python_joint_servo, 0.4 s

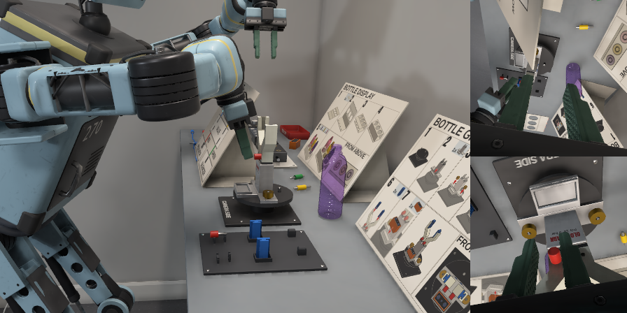R joints 123 28 -88 115 81 -87 75, 474 -60 158, 30 7 -95, -22 98 1, 24. L joints 133 45 -69 89 114 -103 -24, 501 212 364, 7 -37 -93, 98 19 0, 33. Torso joints 417. Base. Camera 527 -1025 425, -8 96 -28, 100 9 3
right.servo_j([2.150, 0.483, -1.541, 2.003, 1.411, -1.516, 1.310])
right.gripper.move(0.024)
left.servo_j([2.316, 0.783, -1.204, 1.555, 1.995, -1.797, -0.425])
left.gripper.move(0.033)
torso.move(0.417)
base.move(0.000, 0.000, 0.000)

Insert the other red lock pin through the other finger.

right.servo_j([2.135, 0.739, -1.525, 2.257, 1.452, -1.493, 1.307])
right.gripper.move(0.028)
left.servo_j([2.323, 0.781, -1.202, 1.553, 1.997, -1.801, -0.424])
torso.move(0.415)
